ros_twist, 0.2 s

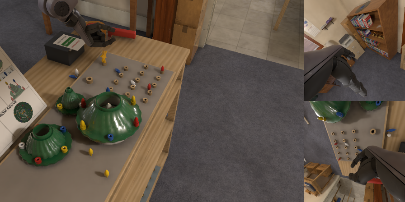R 40 -516 1047, -85 51 -12, 16 4 -99, 8, tips 15 31 124, 22 63 125, 5 44 75, -11 40 66, -27 38 59. L 488 386 1466, 0 0 -100, -100 0 0, 96, tips 15 12 123, 26 -105 124, 5 -106 125, -16 -106 122, -40 -102 103. Base. Camera 702 97 1614, -60 -38 -71, -59 81 7

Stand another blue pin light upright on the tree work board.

right_twist: {linear: {x: -0.034, y: 0.012, z: -0.048}, angular: {x: -0.61, y: 0.54, z: -0.84}}
right_gripper: {position: 0.007}
right_thumb: {thumb_x: 0.000, thumb_y: 0.000, thumb_z: 0.000}
right_index: {index_x: 0.000, index_y: 0.000, index_z: 0.000}
right_middle: {middle_x: 0.000, middle_y: 0.000, middle_z: 0.000}
right_ring: {ring_x: 0.000, ring_y: 0.000, ring_z: 0.000}
right_little: {little_x: 0.000, little_y: 0.000, little_z: 0.000}
left_twist: {linear: {x: 0.000, y: 0.000, z: 0.000}, angular: {x: 0.00, y: 0.00, z: 0.00}}
left_gripper: {position: 0.096}
left_thumb: {thumb_x: 0.000, thumb_y: 0.000, thumb_z: 0.000}
left_index: {index_x: 0.000, index_y: 0.000, index_z: 0.000}
left_middle: {middle_x: 0.000, middle_y: 0.000, middle_z: 0.000}
left_ring: {ring_x: 0.000, ring_y: 0.000, ring_z: 0.000}
left_little: {little_x: 0.000, little_y: 0.000, little_z: 0.000}
cmd_vel: {linear: {x: 0.000, y: 0.000}, angular: {z: 0.00}}
